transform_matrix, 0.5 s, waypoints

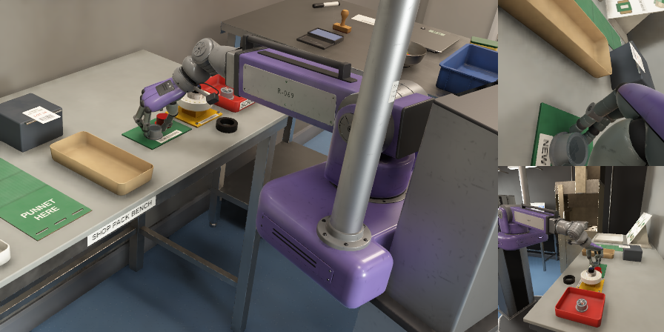R 613 113 27, 28 -7 -96, 22 97 0, 29, tips 15 23 122, 24 68 123, 6 67 123, -8 30 74, -17 31 66. Base. Camera -555 883 776, 63 -59 -51, -63 -77 12
matrix: -0.933 0.223 0.282 0.613 0.213 0.975 -0.065 0.113 -0.290 -0.001 -0.957 0.027; gripper: 0.029; thumb: 0.015 0.023 0.122; index: 0.024 0.068 0.123; middle: 0.006 0.067 0.123; ring: -0.008 0.030 0.074; little: -0.017 0.031 0.066
base: 0.000 0.000 0.000

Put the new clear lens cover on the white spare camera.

matrix: -0.929 0.239 0.282 0.614 0.228 0.971 -0.071 0.110 -0.290 -0.002 -0.957 0.056; gripper: 0.014; thumb: 0.016 0.034 0.119; index: 0.023 0.062 0.122; middle: 0.006 0.063 0.122; ring: -0.008 0.028 0.067; little: -0.015 0.030 0.059
